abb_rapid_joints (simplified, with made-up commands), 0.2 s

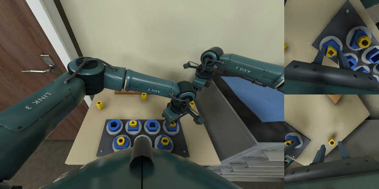R joints 83 50 -87 91 -94 88 -14, 503 -270 113, 0 0 -100, 82 -58 0, 41. L joints 87 -12 -106 78 -89 75 -60, 365 -142 54, 0 0 -100, -49 87 1, 41. Torso joints 385. Base. Head 0 46. Camera 110 0 515, 70 0 -72, 0 -100 0
T_ROB_R: MoveAbsJ [82.9,49.8,-86.9,90.8,-94.4,87.6,-13.8], v10, fine, tool0;
T_ROB_R: g_MoveTo 40.9;
T_ROB_L: MoveAbsJ [87.3,-11.8,-105.6,78.4,-89.4,74.9,-60.4], v10, fine, tool0;
T_ROB_L: g_MoveTo 40.8;
Set_torso [385.5];
Set_base [0.0,0.0,0.0];
Set_head [0.0,45.8];

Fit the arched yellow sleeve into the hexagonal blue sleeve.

T_ROB_R: MoveAbsJ [79.9,51.0,-88.9,91.6,-96.3,83.5,-38.0], v200, fine, tool0;
T_ROB_L: MoveAbsJ [88.1,-11.6,-104.9,79.0,-88.8,75.6,-60.3], v50, fine, tool0;
Set_base [-0.2,-0.2,0.0];
